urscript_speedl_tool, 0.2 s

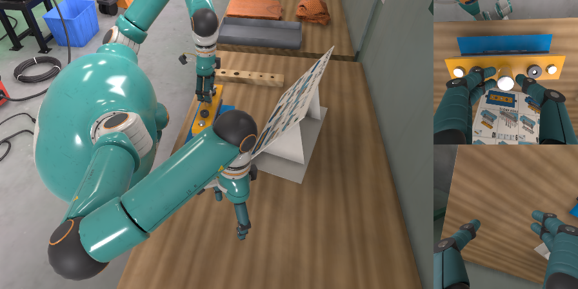R 27 570 358, 0 100 -1, -33 1 94, 86, tips 0 -52 145, 12 51 147, -12 51 147. L -35 585 808, 0 100 1, 27 -1 96, 32, tips 0 25 146, 12 -24 147, -12 -24 147. Base. Camera 784, -1 71 70, 100 1 0

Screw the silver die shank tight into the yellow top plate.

speedl(in_tool([0.000, 0.000, 0.000, 0.00, 0.00, 0.00]), a=5) # right
rq_move(80) # right
set_thumb([0.000, 0.000, 0.000]) # right
set_index([0.000, 0.000, 0.000]) # right
set_middle([0.000, 0.000, 0.000]) # right
speedl(in_tool([0.000, 0.001, 0.002, -0.01, 0.00, -0.02]), a=5) # left
rq_move(190) # left
set_thumb([0.000, 0.000, 0.000]) # left
set_index([0.000, 0.000, 0.000]) # left
set_middle([0.000, 0.000, 0.000]) # left
set_base([0.000, 0.000, 0.00])
